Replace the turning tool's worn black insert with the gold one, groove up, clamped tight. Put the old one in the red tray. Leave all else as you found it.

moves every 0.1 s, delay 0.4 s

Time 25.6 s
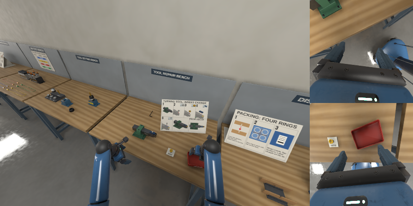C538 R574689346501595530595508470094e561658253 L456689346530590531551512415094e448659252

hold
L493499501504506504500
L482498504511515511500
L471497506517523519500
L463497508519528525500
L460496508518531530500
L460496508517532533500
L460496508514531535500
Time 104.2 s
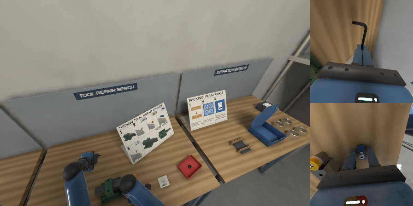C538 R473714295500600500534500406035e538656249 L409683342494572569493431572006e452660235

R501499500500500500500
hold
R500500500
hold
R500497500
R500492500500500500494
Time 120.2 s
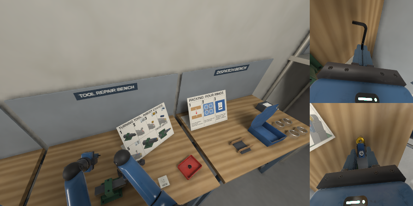C538 R465694315500600500557500418032e525649263 L409683342494572569493431572006e452660235

R500499500500451500500
R501499499500451500500
R500499499500459500500
R500500500500478500500
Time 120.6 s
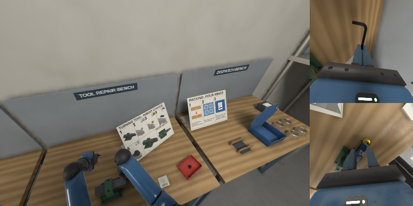C538 R465693315500600500599500487032e525649264 L409683342494572569493431572006e453660235

hold
hold
hold
hold
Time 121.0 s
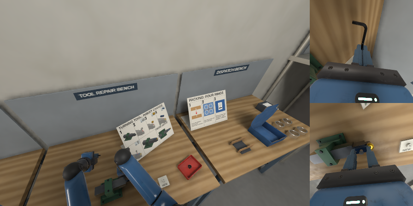C538 R465693315500600500594500534032e525649264 L409683342494572569493431572006e452660235

hold
hold
R500499500500500500478
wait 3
R500500499
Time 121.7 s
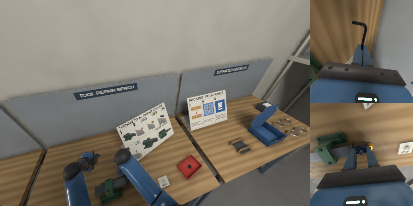C538 R465693315500600500594500534032e525649264 L409683342494572569493431572006e452660235

hold
R500500499500509500500
R500500499500530500500
R500500499500548500500
R500500499500555500500
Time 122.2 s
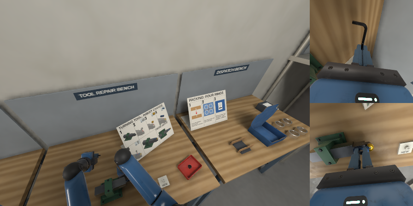C538 R465693315500600500594500534012e525649263 L409683342494572569493431572006e452660235

R500500499500556500500
R500500499500556500500
R500500499500556500500
R499500499500556500500
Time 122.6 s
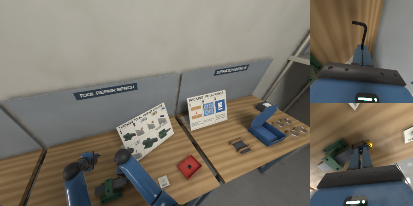C538 R465693315500600500599500483012e525649263 L409683342494572569493431572006e452660235

R499500499500556500500
R499500499500556501500
R499500499500556501500
R499500500500556500500
